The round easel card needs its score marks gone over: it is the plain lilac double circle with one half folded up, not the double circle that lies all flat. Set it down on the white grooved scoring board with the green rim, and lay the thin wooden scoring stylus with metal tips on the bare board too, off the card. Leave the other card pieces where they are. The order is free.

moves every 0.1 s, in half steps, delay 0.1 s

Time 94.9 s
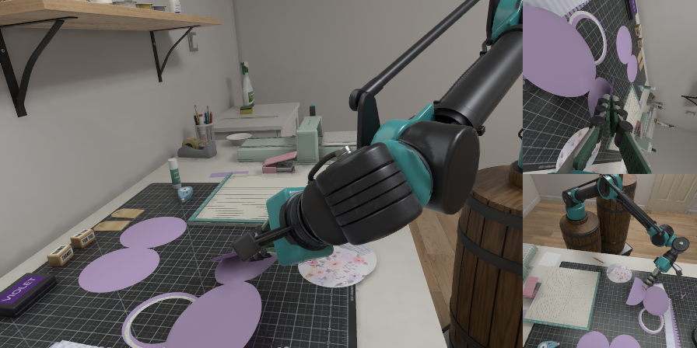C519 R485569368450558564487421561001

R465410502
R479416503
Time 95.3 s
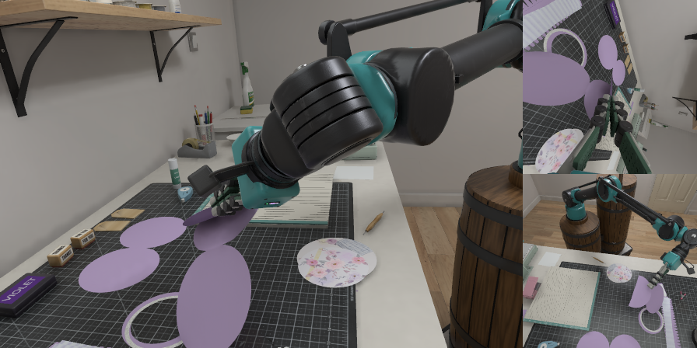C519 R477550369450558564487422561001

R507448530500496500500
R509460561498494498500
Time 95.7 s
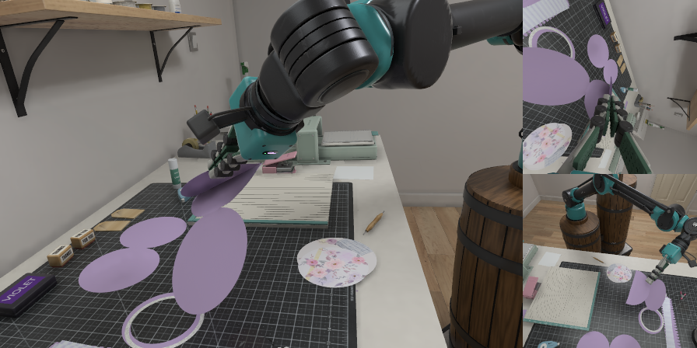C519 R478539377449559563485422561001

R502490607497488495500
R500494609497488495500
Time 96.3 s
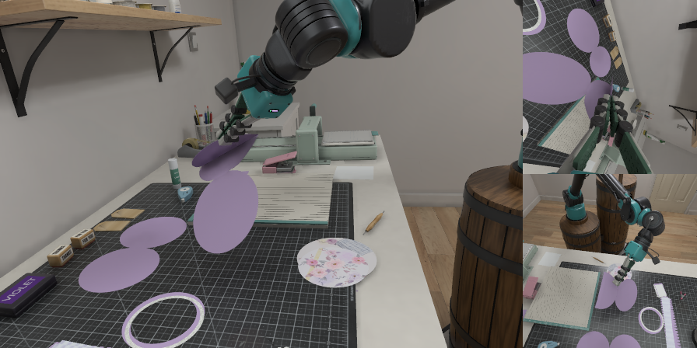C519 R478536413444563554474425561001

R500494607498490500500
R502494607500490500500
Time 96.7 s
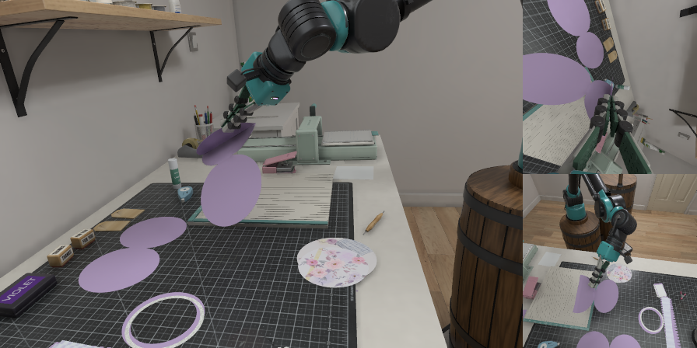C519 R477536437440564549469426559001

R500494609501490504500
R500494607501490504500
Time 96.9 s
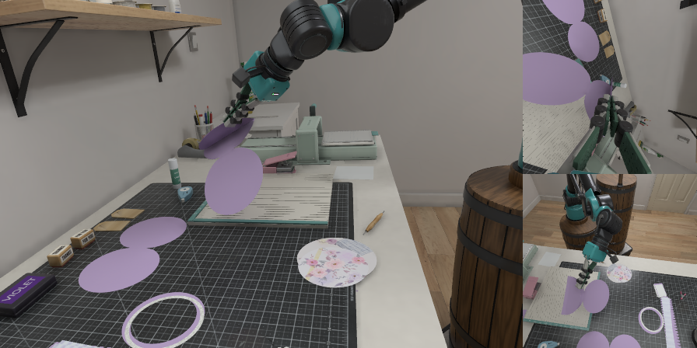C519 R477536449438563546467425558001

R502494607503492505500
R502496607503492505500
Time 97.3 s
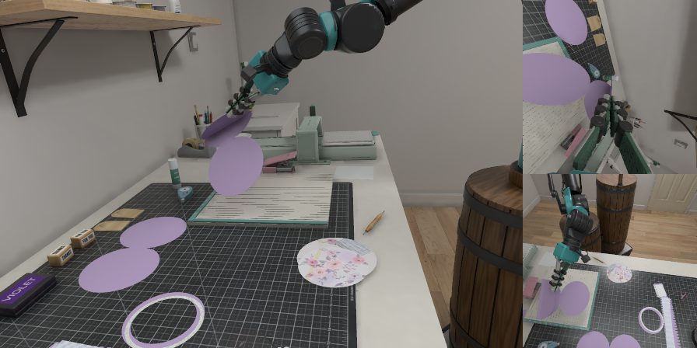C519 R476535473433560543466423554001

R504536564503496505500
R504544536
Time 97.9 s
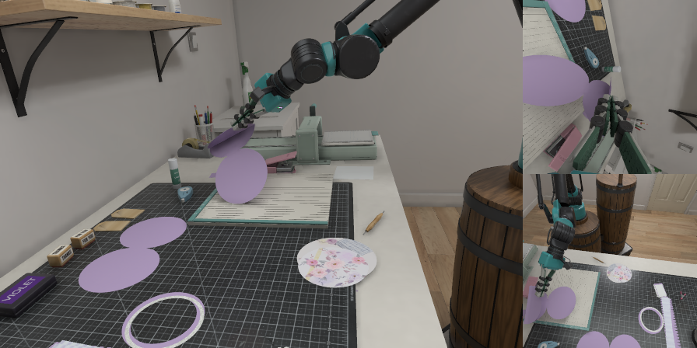C519 R478549488429557541466421552001

R532564511
R533558510
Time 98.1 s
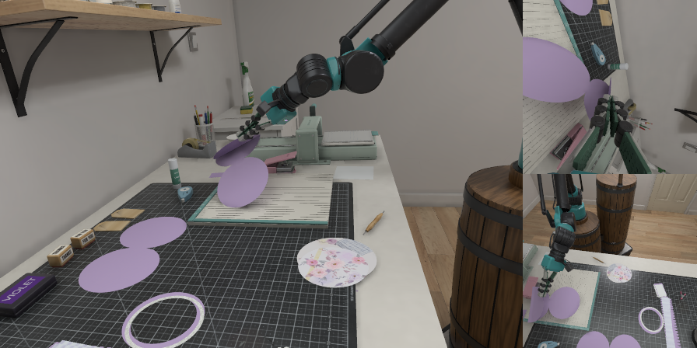C519 R481557490429557541467421552001

R534554506
R533550501
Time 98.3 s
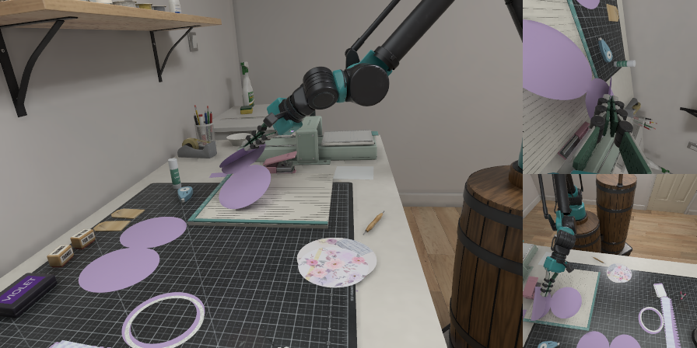C519 R484564491429557541467421552001

R529546498
R528542496
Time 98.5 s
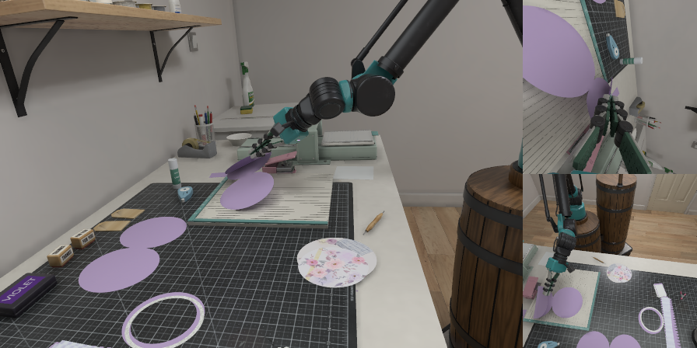C519 R487571491429557541467421552001

R526540494
R527538492
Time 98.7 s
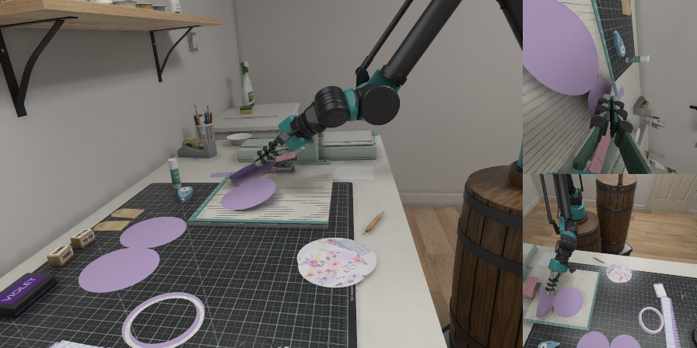C519 R490576491429557541467421552001

R524534493
R515520495
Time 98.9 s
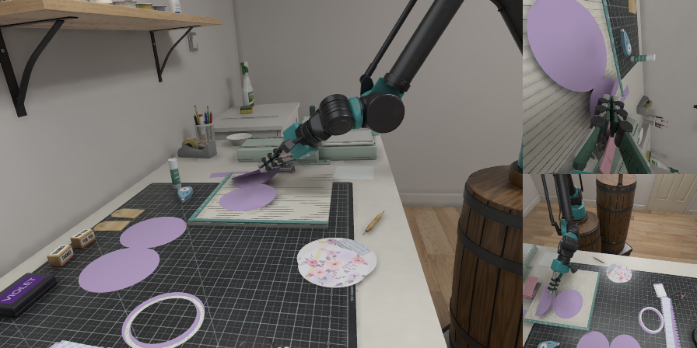C519 R493580490429557541467421552001

hold
hold
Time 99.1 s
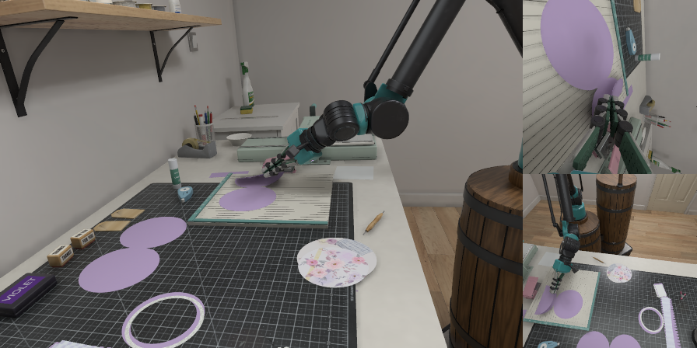C519 R495583489429557541467421552001

hold
R502496500500500500525
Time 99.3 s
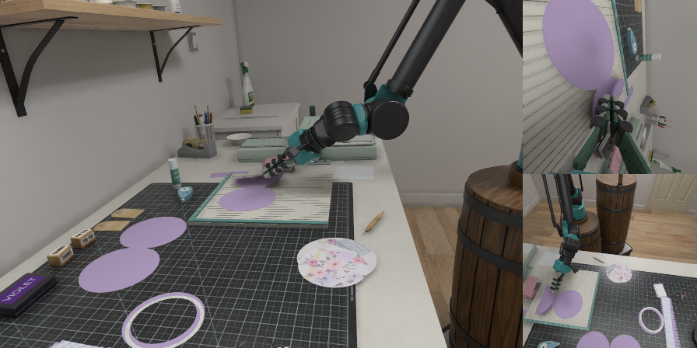C519 R495583489429557541466421552001

hold
hold
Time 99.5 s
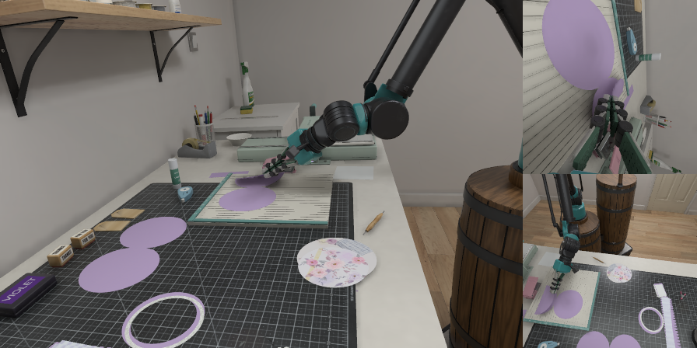C519 R495583489429558541466421552001

hold
hold
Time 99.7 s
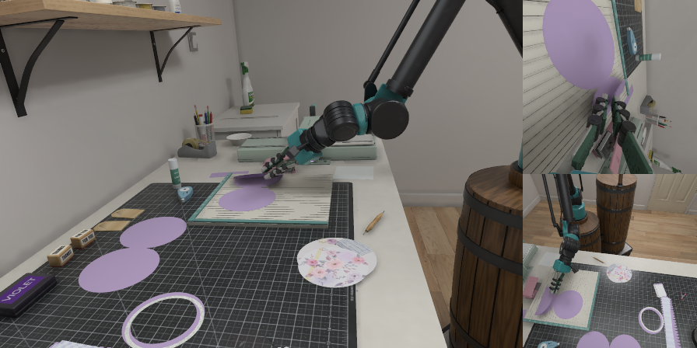C519 R495583489429558541466421552013

hold
hold
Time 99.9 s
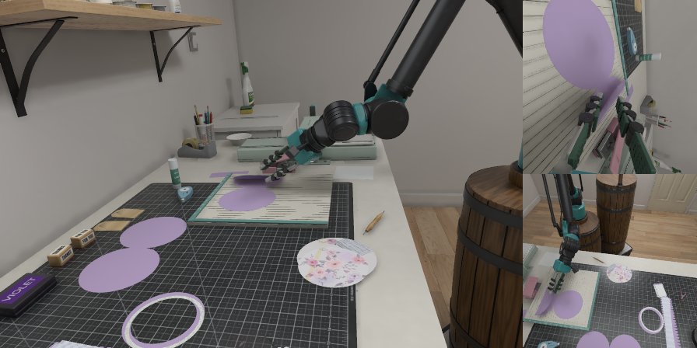C519 R495583489429558541466421552026

hold
R512494494
R531492482
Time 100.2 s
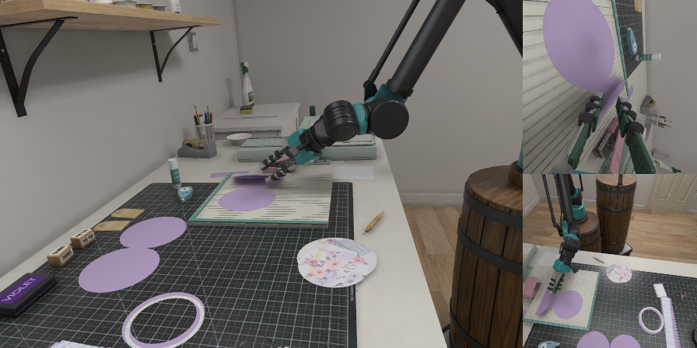C519 R495583489429558541466421552026

R545480473500500500506
R550462470
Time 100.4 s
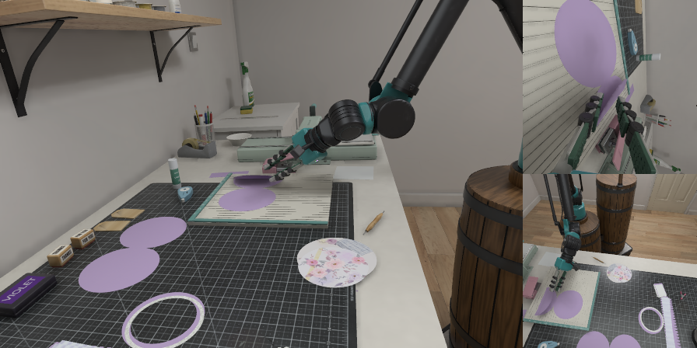C519 R499582487429557541466421552026

R547448474500500500514
R540438478
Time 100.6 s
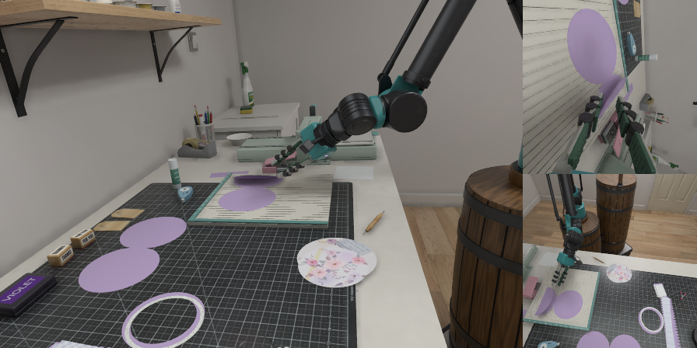C519 R504578483430558541466422552028

R526450485
R512476494
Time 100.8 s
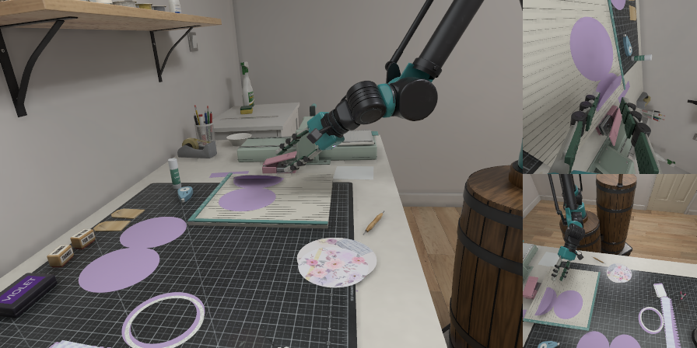C519 R508571481430558541466422552040

hold
R502496500
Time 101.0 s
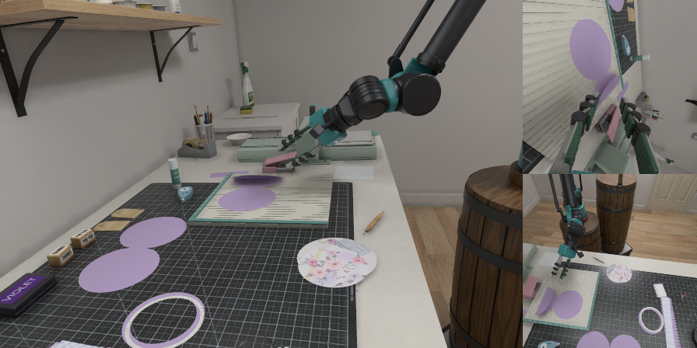C519 R509570481430558541466422552040

R502496500
hold
R505498497498500500500
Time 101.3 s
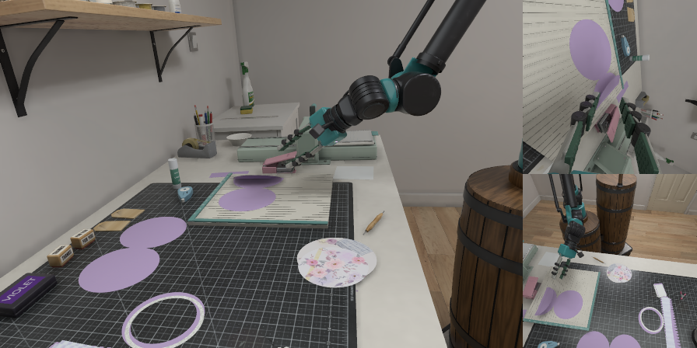C519 R509570481430558541466421552040

R521496478489498493500
R538496457480494487500
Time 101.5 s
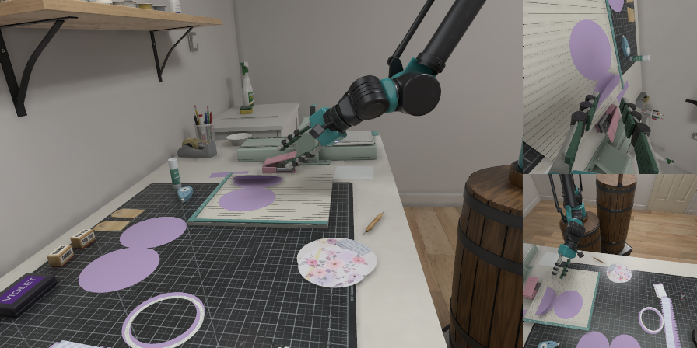C519 R509570481430558541466422552040

R547496445475490482500
R551496440471488481500
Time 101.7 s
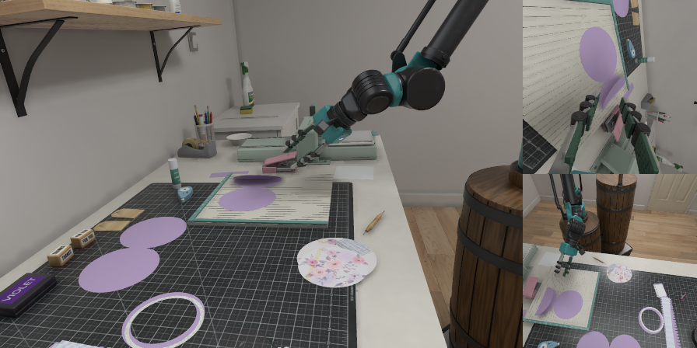C519 R513570476432564535461427557040

R553496438469486483500
R553496438467486482500
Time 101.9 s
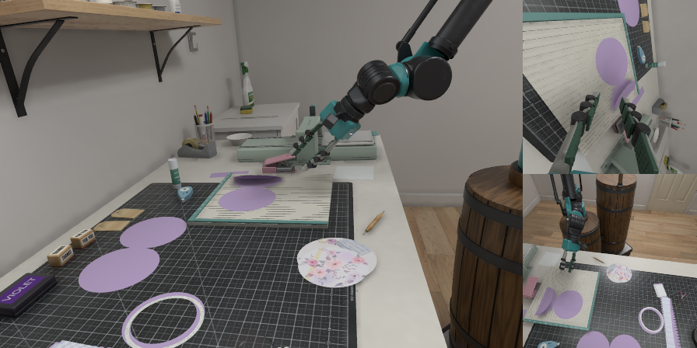C519 R518570470436572526454437562040

R553496436467484482500
R556496433469484485500
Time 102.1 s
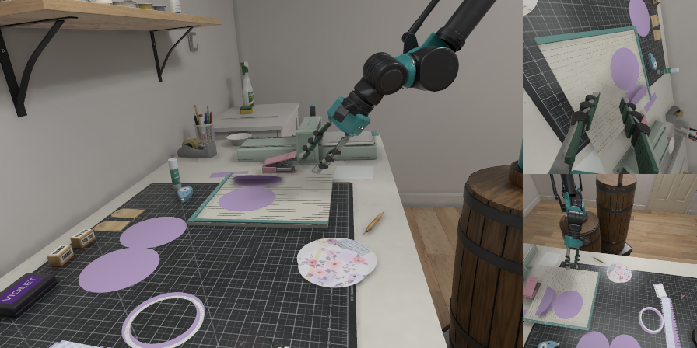C519 R524570463440579513447448567040

R559496431471484485500
R559496431470484487500
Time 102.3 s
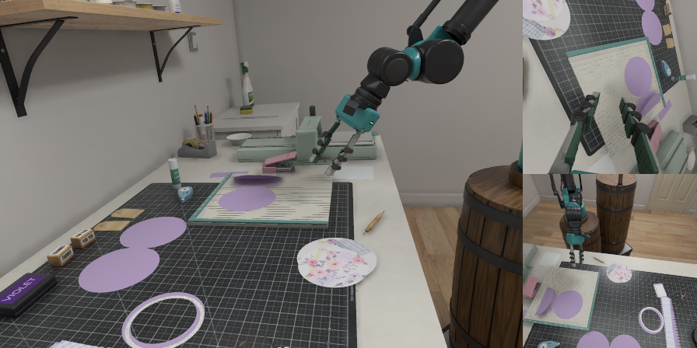C519 R530569456444583501440459569040

R548496441476486488500
R540498452482488490500
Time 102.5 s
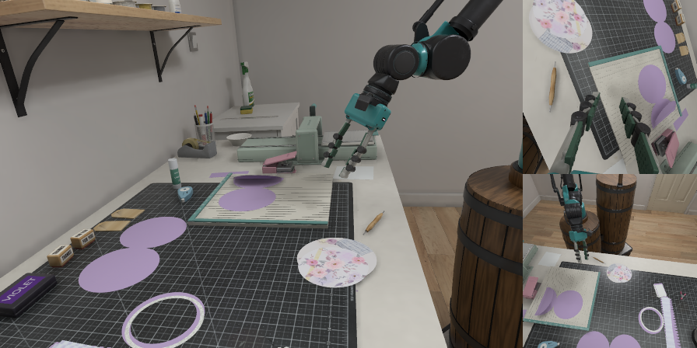C519 R536569448449585489435470569040

R545508449480488487500
R550522444476488486500
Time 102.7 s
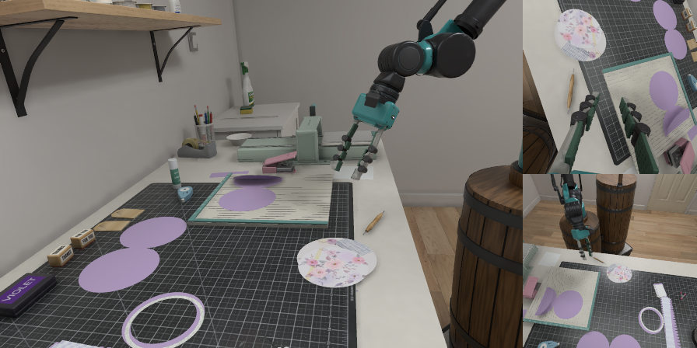C519 R541569443453586481431477568040

R544540451478486487500
R533556462480486489500
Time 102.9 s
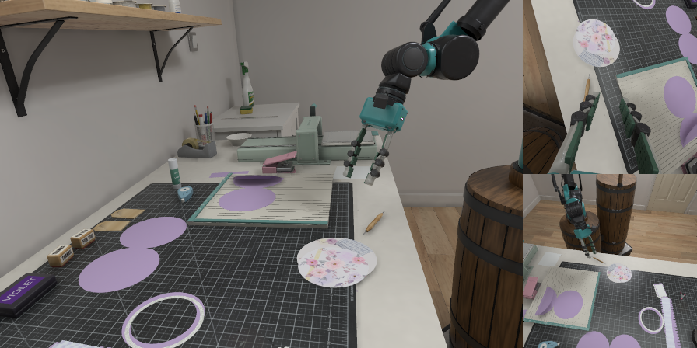C519 R546572437458586472427486567040

R522560474483490492500
R517556481487492493500
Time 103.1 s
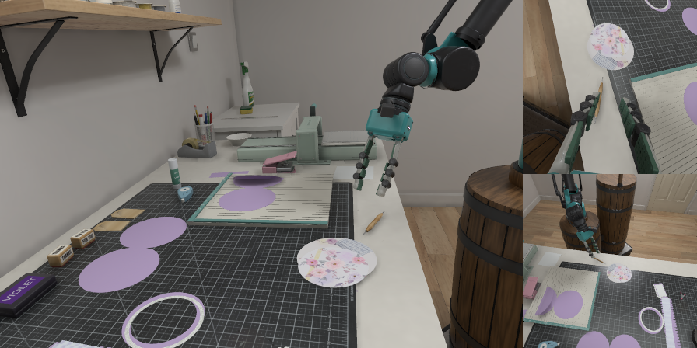C519 R550578432463585463423494564040

R510532490493494496500
R505508497
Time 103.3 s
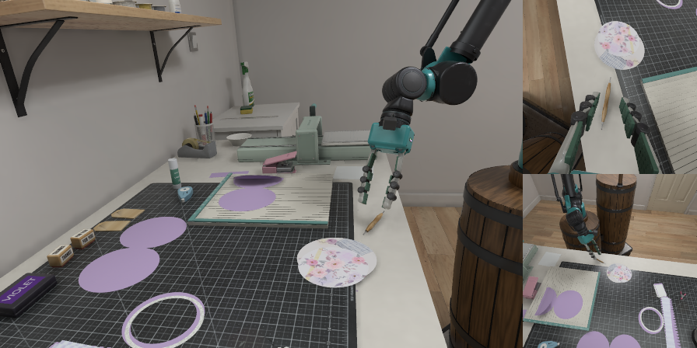C519 R551585430466584458421498562040

hold
hold
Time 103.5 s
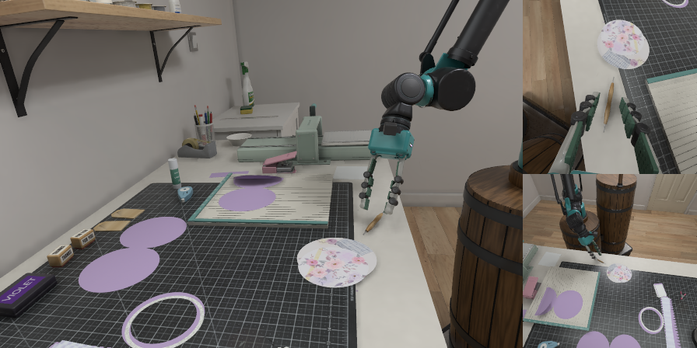C519 R552586430466584457421499561040

R502498500
R502502500
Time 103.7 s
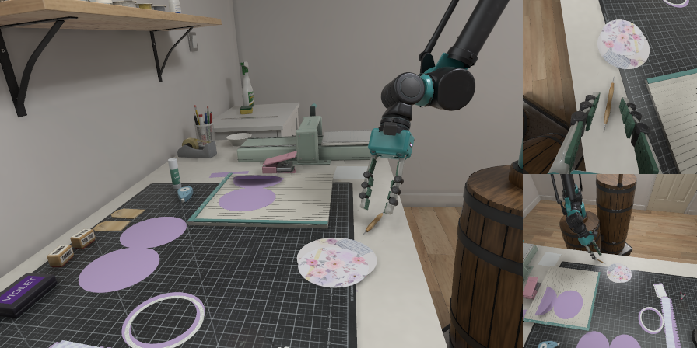C519 R552586430467584457420500561040

R500506500
R500508500
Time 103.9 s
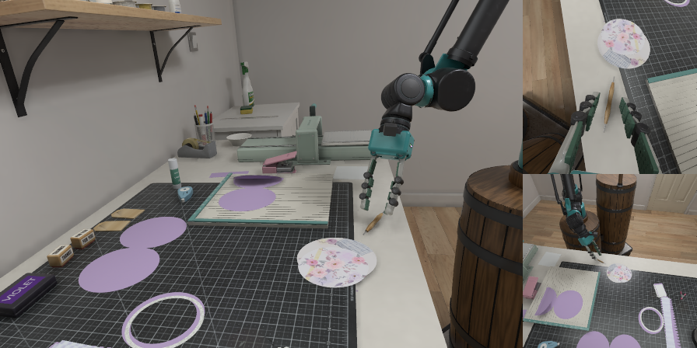C519 R552587430467584457420500561040

R500508500
R502508500
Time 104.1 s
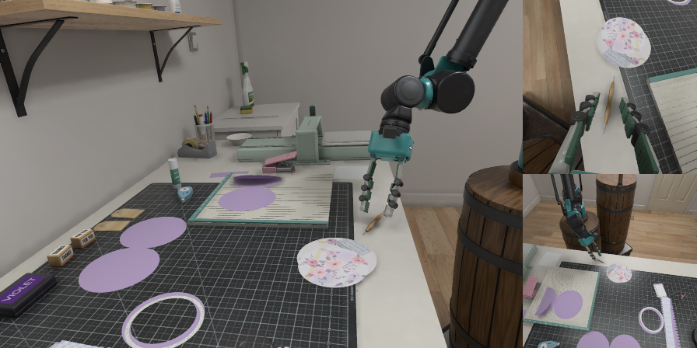C519 R552588430467584457420500561040

R502508500
R502508500
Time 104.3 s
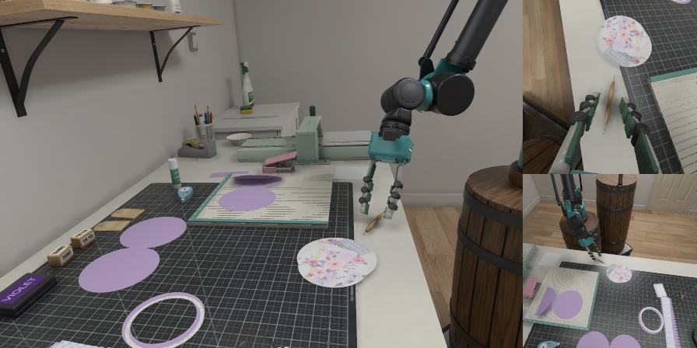C519 R552589430467584457420500561040

R500506500
R502504500
